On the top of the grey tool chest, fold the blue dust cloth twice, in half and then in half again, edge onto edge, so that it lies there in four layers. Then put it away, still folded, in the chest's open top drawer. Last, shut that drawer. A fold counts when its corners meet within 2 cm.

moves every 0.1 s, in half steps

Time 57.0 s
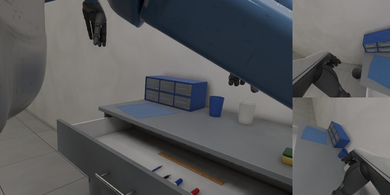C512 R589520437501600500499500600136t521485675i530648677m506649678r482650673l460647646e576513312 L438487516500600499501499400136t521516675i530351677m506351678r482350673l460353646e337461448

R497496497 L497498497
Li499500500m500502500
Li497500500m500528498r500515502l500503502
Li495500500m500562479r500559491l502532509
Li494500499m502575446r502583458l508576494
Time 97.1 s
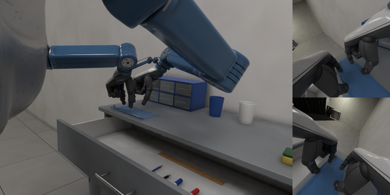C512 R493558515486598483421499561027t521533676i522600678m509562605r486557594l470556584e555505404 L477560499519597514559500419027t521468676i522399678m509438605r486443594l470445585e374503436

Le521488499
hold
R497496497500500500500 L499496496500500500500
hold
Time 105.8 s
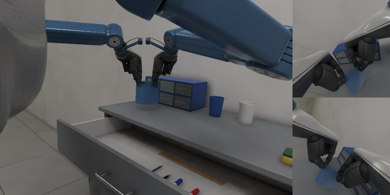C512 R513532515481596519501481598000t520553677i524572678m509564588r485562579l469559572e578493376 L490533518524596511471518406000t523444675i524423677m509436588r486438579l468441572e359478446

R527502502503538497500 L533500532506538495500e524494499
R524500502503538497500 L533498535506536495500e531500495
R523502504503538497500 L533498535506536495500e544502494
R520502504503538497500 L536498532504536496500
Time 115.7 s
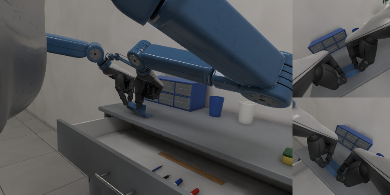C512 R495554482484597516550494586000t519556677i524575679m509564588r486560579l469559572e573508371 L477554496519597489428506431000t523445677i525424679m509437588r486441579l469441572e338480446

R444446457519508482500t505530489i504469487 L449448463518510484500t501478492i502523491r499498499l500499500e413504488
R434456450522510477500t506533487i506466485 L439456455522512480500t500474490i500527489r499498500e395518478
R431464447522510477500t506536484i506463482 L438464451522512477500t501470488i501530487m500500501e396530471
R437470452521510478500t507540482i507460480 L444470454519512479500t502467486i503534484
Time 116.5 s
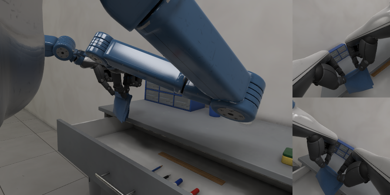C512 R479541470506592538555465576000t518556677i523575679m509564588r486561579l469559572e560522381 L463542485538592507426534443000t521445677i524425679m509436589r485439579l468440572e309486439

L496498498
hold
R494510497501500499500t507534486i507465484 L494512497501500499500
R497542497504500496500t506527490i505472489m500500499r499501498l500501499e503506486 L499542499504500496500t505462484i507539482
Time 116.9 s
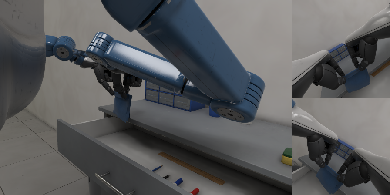C512 R478542470506592538554465576000t518556677i523575679m509564588r486561579l469559572e560522381 L462543485538592507426534443000t521445677i524425679m509436589r485439579l468440572e309487438

R500572497506500495500t505524491i504475490e502514476 L500572500506500495500t503469488i505532486m500500499
R501588499507500493500t506528489i505472488r500501499e500522470 L500590500507500493500t503472489i505529488
R501592499507500493500t504534487i502469486m500500501r500500501l501499501e494528470 L500592500509500492500t504468487i506532486
R499588499507500493500t504538485i498468484e494526473 L500588500509500492500t505465486i507536484
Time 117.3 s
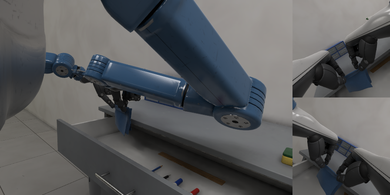C512 R479558471510590542553460575000t518555677i526573679m509564588r486562578l468560571e560526376 L463559486541590510427540445000t520445677i523425679m509436588r485439579l468440572e310502433

R501582499507500496500t508540483i505462481e492522477 L500580500507500493500t505461483i508539481m500500501
R503576500t509541482i507460480e495518480 L501574504t505460482i508541480
R504568502e496516484 L503568506501498499500
R501564499e493514487 L500562503500498500500
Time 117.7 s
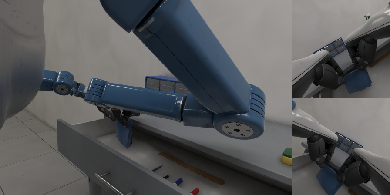C512 R480574471512589544552457574000t516556677i524573679m509564588r486561579l469559572e558530372 L464575486544589512428543446000t521445677i523425679m509436589r485439579l468440572e312514429

R493554490497500503500 L490554493497498503500
R481538477491500508500 L477538481493498507500
R471526466487500512500 L468526472490500512500
R469524464485500514500 L466524469488500514500
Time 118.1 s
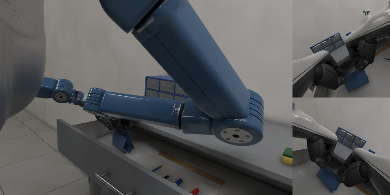C512 R477584468507592540554463576000t516556677i524573679m509564588r486561579l469559572e557533369 L461585483540591508426537444000t521445677i524425679m509436589r485439579l468440572e312515428

R470532465485500514500 L467532471485500514500
R473546471485498514500 L470544473484500515500
R475552474484498515500e495510494 L474550478485500516500
R477556472484500515500e495508494 L475554476484500518500
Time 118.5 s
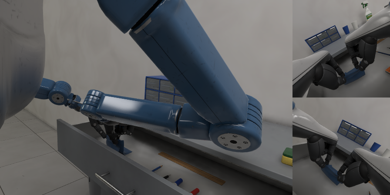C512 R470593462498595530557477579000t516556677i524574679m509564588r486561579l469559572e555536367 L455594477531595499423524440000t521445677i524425679m509436589r485439579l468440572e311511430

R478550471485500514500e495508494 L475548476485500516500
R477538472487500512500 L474534478488500514500
R477524472488500511500 L473524476490500512500
R474514472488500511500 L473514476488500511500e505466517
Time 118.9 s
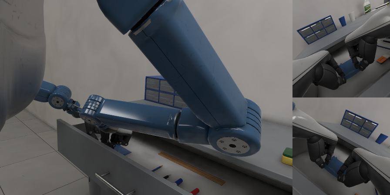C512 R466601457489597521559489580000t516556677i524574679m509564588r486561579l469559572e554538366 L450603471522597490422511439000t521445677i524425679m509436589r485439579l468440572e313508432

R480508475491498508500 L477506481491500508500
R489502485
R496500493497500500500
R499498496
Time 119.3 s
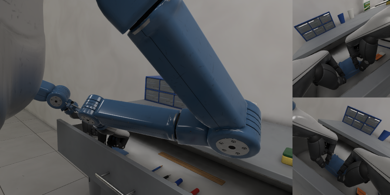C512 R463603454486597518559494581000t516556677i524574679m509564588r486561579l469559572e553539365 L447604469519597486422507438000t521445677i524425679m509436589r485439579l468440572e312505433

hold
Rt509537484i506464482m500499501r500500501l500500501 Lt505463484i507537482m500500501r500500501l501501501
Rt508519492i503483492m500498507r500498505l501499502 Lt503481492i503517493m500502506r500502506l501502505
Rt506495499i499507499m500501510r500496512l501498506 Lt501504498i498491500m500502512r500504512l501503509
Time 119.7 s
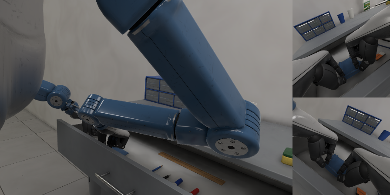C512 R463603454486597517559494581000t516556676i525575679m509563591r486560581l468559573e553539365 L447604469518597486421506438000t521445677i524424679m509437591r486440581l469441574e312504433

R500496497t505485500i497517499m500499513r500498507l501497507 Lt501514499i498483499m500499511r500502507l501502506
Rt505482501i497519499m500499510r500499504 Lt500517501i497482499m500500509
Rt501488501i498513500r500500503 Lt500512501i499488499r500500503l500500502
Rt500497500i499504500r500499504l501500502 Lt500503500i500497500r500500503
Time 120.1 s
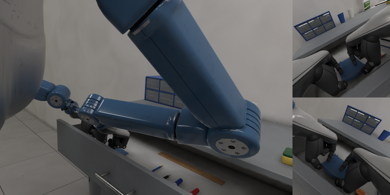C512 R463603454486598517559494581016t522540677i522593677m509562605r486558590l469556580e553538365 L447604469518597486422506438016t521460677i521407678m509438604r486442589l469443580e312504433

Ri499499501r500500503l501500502 Lm499500501r500500503l500500502
Rr500500502l501500502 Lt500499500i500501500r500500502l501500502
Ri500499500l500500503 L500496497r500501502
hold
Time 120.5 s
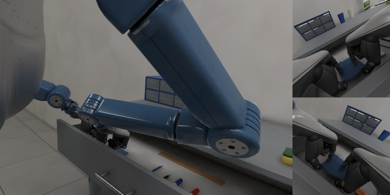C512 R463603454486598517559494581015t522541676i521593678m509562605r486557593l470556583e553538365 L447604469518597486421506438015t522459676i522407678m509438605r486442593l469444583e312504434

R499496499 Ll501501501
R499488499l501499501 L497488497
R499474499 L497474497
R497462497 L499462499
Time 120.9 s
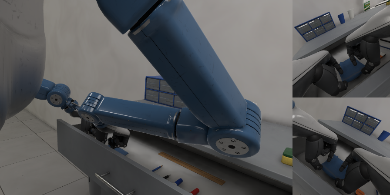C512 R463600454486597517559494581015t522541676i522592678m509562605r486557593l470555585e554538365 L447601469518597486422506438015t522459676i522407678m509438605r486443594l470445584e312503434

R497460497 L499460499
R499456499 L500454497
R500446500e508486517 L500444500
R501432501e509480524 L501432499
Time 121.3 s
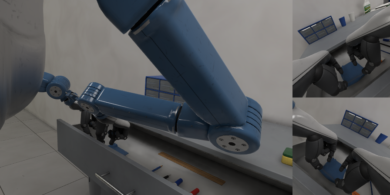C512 R463591453486597517559494581015t522541676i522592678m509562605r486557594l470555585e555536367 L447592469518597487422506438015t522459676i522407678m509438605r486443594l470445584e310498435

R501422501e508480526 L500422500e498442518
R501420501e505482526 L501420499499502501500e498440518
R501424501e503484527 L501424501e498448515
R500442500 L500444500e500462511
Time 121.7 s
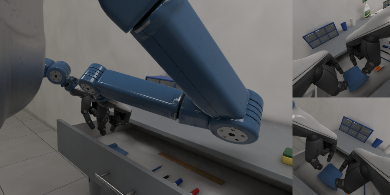C512 R464576454486597518559494581015t522541676i522592678m509562605r486557594l470555585e557532372 L448577470518597487421506438015t521459676i522407678m509438605r486443594l470445584e308488438

R499470499 L499470499
Lm499500500
Li501501500
hold
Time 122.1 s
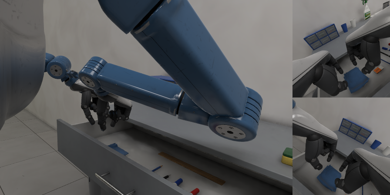C512 R464572454486598517559494581015t522541676i522592678m509562605r486557594l470555585e557532373 L448573470518597486421505439015t521459676i523408678m508438605r486443594l470445584e308485438

hold
R496478481507506490500t500501500i500499500 L507488516499486501500t500502500i500498500
R493462466511514482500t500504500i500496500 L513480532496474504500m499500500
R488466467511512482500e453538517 L513482529494476503500
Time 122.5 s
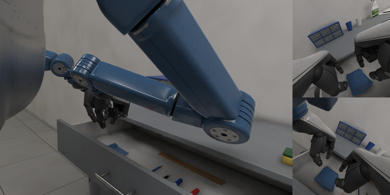C512 R464567450494597523563486577012t522543676i522590678m509562605r486557594l470555585e553534375 L449571474518597486428503430017t521461676i523407678m507438605r486443594l470445584e310486439

R491482481506508486500t499504500i500495500e457538504 L508490514499484501500
R493492487503506492500t499504500i500495500e463538493 L505494509500490500500i500499500
R493492487502504493500i501495500e465538489 L505494506500492500500
R475488491504500496500t500504500i500495500e442564467 L504496507499492501500i501499500
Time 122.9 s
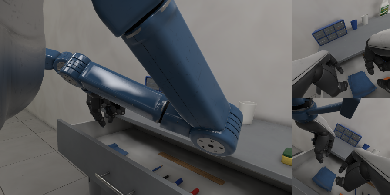C512 R463565448500597525564481574004t521547676i522584678m509562605r486557594l470555585e546542373 L451570476518597486434501425018t521461676i524406678m507438605r486443594l470445584e312487439

R465482497509498497500t500504500i500495500e406594432 L504496507500492503500m499500500
R475486493507502496500t500504500i500495500e382610397 L504494507501492501500
R503494483506508492500t500504500i500495500e373604375 L503492506500492500500
R515500467506514483500t500504500i500495500e376584375 L504496504499486501500
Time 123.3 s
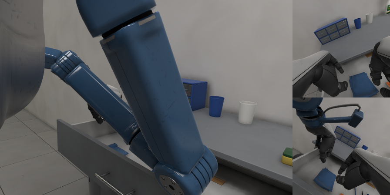C512 R460563446503596527565477573000t521553676i523578679m509562605r486557594l470555585e525562355 L452570478518597486439500421018t521461676i525406678m506438605r486443594l470445584e314488440

R493496449512514475500t500504500i501495500e386560398 L507500504496476501500
R458490435518512470500t500504500e391544413 L511502503496466501500
R435496427521508467500t500504500e385536403 L510504505497462500500m499500500
R428506425520508465500t500504500e387526387 L510506502497462500500
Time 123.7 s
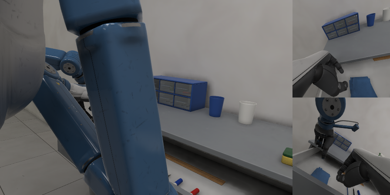C512 R453562434524590537563457564000t521556677i524575679m509562605r486557594l470555585e501572334 L454570480521597487459497409018t521461676i525406678m506438605r486443594l470445584e318492440

R426514429520506465500t501507498i501490497m500500499r500500499l500501499e402512392 L510506502497464500500
R433524437520504468500t501503498i501494498m500499495r500500496l501500496e439502423 L511510500496464501500
R444542446519504471500r500500496l501500496e478498455 L513510502497462503500i500500501m499500500
R459564462519502474500t500504499m500500495r500500496l501501496e501496477 L514510501497462503500i501500500
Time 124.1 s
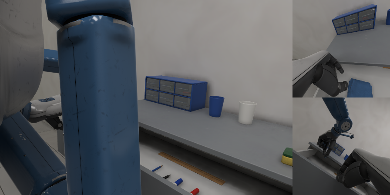C512 R441567422545576547553435554000t522556676i524573678m509561600r486557590l470556581e488573317 L456572480524597490485494401018t521461676i526406678m505438605r486443594l470445584e325498439

R475584476516500479500m500501497r500501497l500501497e515496489 L514510501497462503500
R489596488515500484500i500497499m500501497r500501497l500501498e519498496 L513510499496464501500m499500500
R497598494515500486500r500501498e517498503 L513510499496464501500
R500592497513500488500t500503499e510500507 L511510500496462501500m499500500
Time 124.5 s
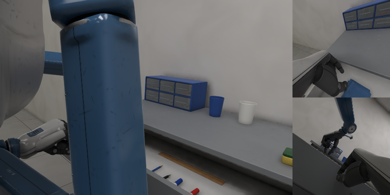C512 R440586420554563555544423545000t521557677i523574678m509562597r486558587l470557578e491573315 L459575481526596493511490401017t521461676i527407678m505438605r486443594l470445584e333503439

R499578499510498490500e503502509 L511508500496462501500i500499500m499500500
R499556499506498495500e498502507 L510510499496464504500m498501500
R499526499501500499500 L510510499496464504500i501499500
Ri501497499 L513516499496464501500
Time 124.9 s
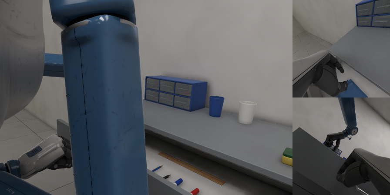C512 R440595421556558559541419541000t521556677i523574678m509562597r486558586l470557578e491573317 L461577482527596497537487408017t521461676i528406678m503439605r486443594l470445584e343507438

R499498499 L514528501496468501500m499500500e551520490
L513540502499474501500
L513552502499480501500m499500500
L511562500500484500500i500500501
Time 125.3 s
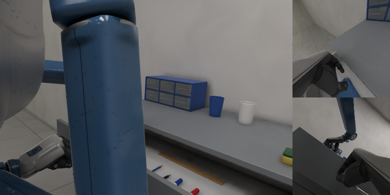C512 R440595421556559558541419542000t521557677i524574678m509562597r486558586l470557578e491573317 L464587482527596499553485417018t521461676i529406678m503439605r486443594l470445584e353513435

L510560502500486500500m498500500e532528481
L507548499500488500500i500501500e525520485
L503522500
Rt500502499 L499504499501498499500
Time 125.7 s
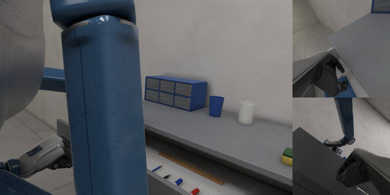C512 R440596421556559558541419542000t521557677i524574678m509562597r486558586l470557578e491573316 L466595483527596501558484420017t521461676i530406678m502439605r486443594l470445584e358517432

hold
hold
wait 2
R501500499 L500498500
hold
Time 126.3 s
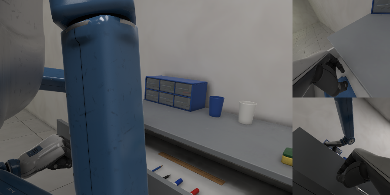C512 R440596421556559558541419542000t521556676i524574678m509562597r486558586l470557578e491573316 L466595483527596501558484420017t521461676i530406678m502439605r486443594l470445584e358517432

hold
hold
L494514497500490500500
L490532495500482500500
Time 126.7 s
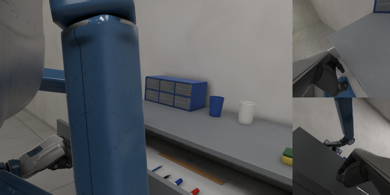C512 R440596421556559558541419542000t521556676i524574678m509562597r486558586l470557578e491573316 L465597483527596502562484423017t521461676i530406678m502439605r486443594l470445584e358518432

L493546496500486500500
L496548498
L497544500e509512489
L497532500
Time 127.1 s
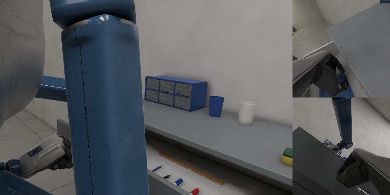C512 R440596421556559558541419542000t521556676i524574678m509562597r486558586l470557578e491573316 L464607483527596503565484426016t521461676i530408678m501439605r486443594l470445584e361523428

L499514499r499500500
Li497497501m501499501
Li494496501m502499501
Li492496501m503499501r501500500
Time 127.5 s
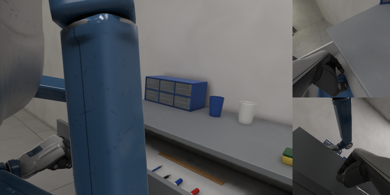C512 R440596421556559558541419542000t521556676i524574678m509562597r486558586l470557578e491573317 L465607484527596505565485425016t521461676i527408677m503439604r485443594l470445584e362522428

Li493492501m503499501
L493506493t500496500i497497501m502499501
L492496494t500495500i498499501m502499501
L492494497
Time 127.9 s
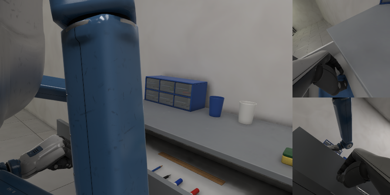C512 R440596421556559558541419542000t521556676i524574678m509562597r486558586l470557578e491573316 L464606483527596504565485425013t522457676i524406678m507439605r486443594l470445584e361522428

L494494500t500496500i498501500m501499501
L496496501t500496500i499503500
L496496501i499504500m501499501
L496496501t500497500
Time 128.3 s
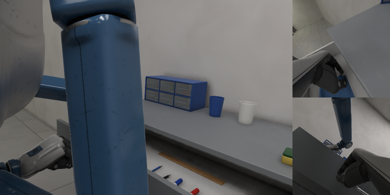C512 R440596421556559558541419542000t521556676i524574678m509562597r486558586l470557578e491573316 L464606484527596503565484426008t522453676i523408678m508438605r486443594l470445584e360522429

L496496501t499497500i499505500
L494498503t499497500i499505500
L493498501t500497500i500505500
Lt500496500i500506500
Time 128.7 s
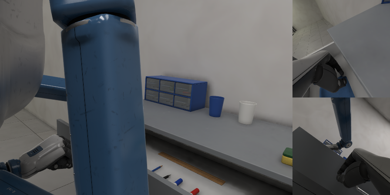C512 R440596421556559558541419542000t521556676i524574678m509562597r486558586l470557578e491573316 L463606484527596503565484426002t521449676i522414678m508438606r486443594l470445584e360522429

L497496500i500505500
L497496500t500496500i500506500
Lt500496500i501506500
Lt500496500i501506500
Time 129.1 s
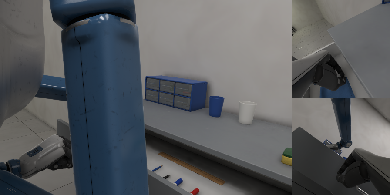C512 R440596421556559558541419542000t521556676i524574678m509562597r486558586l470557578e491573316 L462606484527596503565484426000t521444677i523422679m508438606r486443594l470445584e359522429

L499498499t500496500i501506500
Lt500496500i501506499
Lt500496500i501507498
Lt500495500
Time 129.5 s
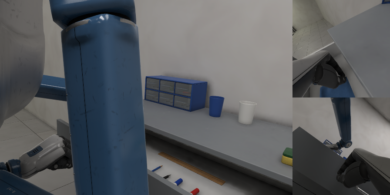C512 R440596421556559558541419542000t521556676i524574678m509562597r486558586l470557578e491573316 L462606484527596503565484426000t521443678i524426679m508438606r486443594l470445584e359522429

Lt500496499i500502499
Lt501492497i501507498m501500498r500500499l500500499
L499496499506500503500t501487496i502513496m501501495r500500496l501500496
L499496499512500510500t502485495i503516495
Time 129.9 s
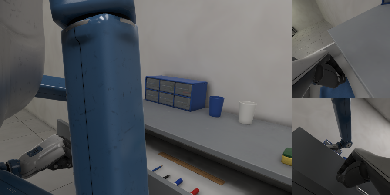C512 R440596421556559558541419542000t521556676i524574678m509562597r486558586l470557578e491573316 L462606485525597505565487425000t521441677i523426679m509438602r486443591l470445582e360522429

L497496497516500515500m500500495r500500496l501499496
L496496498516500515500m500500495r500500496l501499496
L493496498511500509500i502515495m500500496r500500496e513512491
L490496498m500500496r500499496l500499497e499520487
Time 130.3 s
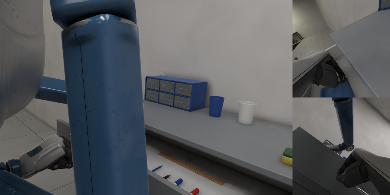C512 R440596421556559558541419542000t521556676i524574678m509562597r486558586l470557578e491573316 L461605485517597514566499424000t521442677i525427678m509439597r486443586l470443577e363522428

L490498498m500500496r500499496l500499497e496516490
Lm500500496r500499496l500499497e499508496
Lm500500496r499499496l500499497
Lm500499497r499499497
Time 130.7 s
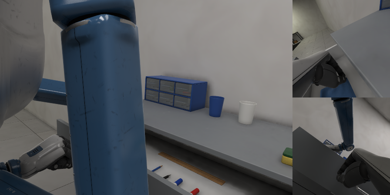C512 R440596421556559558541419542000t521556676i524574678m509562597r486558586l470557578e491573316 L460605485517597514566499424000t521442677i525427678m509438591r486442581l469442573e362525427

Lm500498498r499498498l500499499
Lm500498498r500498499l500499499
Ri500498499 Lr500498499
Lr500498499
Rt500502499
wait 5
Ri501497499
hold
hold
Rt500503499
